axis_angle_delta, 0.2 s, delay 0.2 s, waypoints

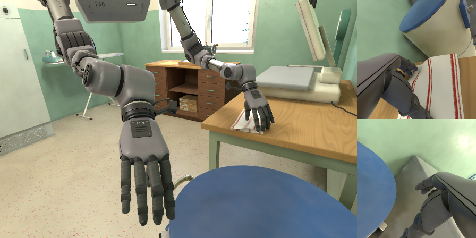R 732 -115 873, 22 -13 -97, 97 -11 23, 96, tips 15 -12 123, 26 105 124, 5 106 125, -16 106 122, -40 102 103. L 428 434 774, 5 11 -99, -95 31 -1, 96, tips 15 12 123, 26 -106 124, 5 -106 125, -16 -106 122, -39 -101 104. Base. Camera 1012 -196 1136, -83 40 -38, 44 90 -4

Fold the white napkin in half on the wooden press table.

right position: 0.0 -0.1 0.1; rotation: -0.68 0.51 0.52 0.2
left position: -0.2 0.1 2.4; rotation: -0.32 -0.12 -0.94 0.8; thumb: 0.0 0.0 0.0; index: 0.0 0.0 0.0; middle: 0.0 0.0 0.0; ring: 0.0 0.0 0.0; little: -0.1 -0.2 0.0
base: 0.0 0.0 0.0
